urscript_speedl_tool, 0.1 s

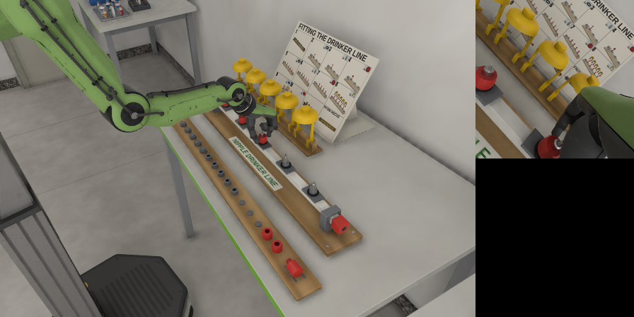R 32 687 942, 6 99 -9, 79 0 62, 19, tips 15 23 124, 15 71 126, 7 43 74, -10 40 66. Base. Camera 786, -4 63 77, 100 7 0

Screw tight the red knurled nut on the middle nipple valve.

speedl(in_tool([0.005, -0.001, 0.003, -0.09, -0.38, -0.53]), a=5)
rq_move(205)
set_thumb([0.000, 0.000, 0.000])
set_index([0.000, 0.000, 0.000])
set_middle([0.000, 0.000, 0.000])
set_ring([0.000, 0.000, 0.000])
set_base([0.000, 0.000, 0.00])
